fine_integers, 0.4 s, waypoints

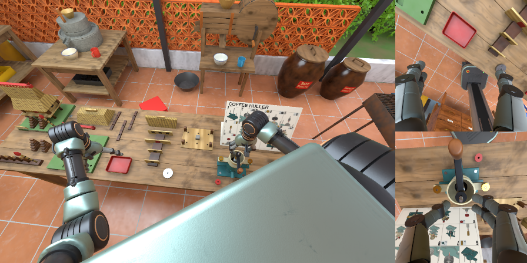R 319 -359 992, 0 0 -100, 53 85 0, 40, tips 0 -29 146, 12 28 146, -12 28 147. L 545 238 1011, 0 0 -100, 0 -100 0, 126, tips 0 75 145, 12 -74 147, -12 -74 147. Base. Head -26 57. Camera 116 -31 1680, 48 -23 -84, -44 -90 0
31884,-35893,99192,8577,30207,8,3980,0,-2897,14560,1151,2774,14626,-1152,2811,14715,54462,23754,101129,-31404,2,28,12610,0,7515,14544,1151,-7409,14652,-1151,-7410,14652,0,0,0,-4516,10017

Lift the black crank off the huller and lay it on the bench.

31596,-35519,96114,8021,30327,-14,3952,0,-2872,14485,1152,2811,14633,-1151,2814,14735,54482,23736,101127,-31399,2,27,12610,0,7516,14543,1152,-7410,14652,-1152,-7410,14652,15,-6,3,-4510,10015
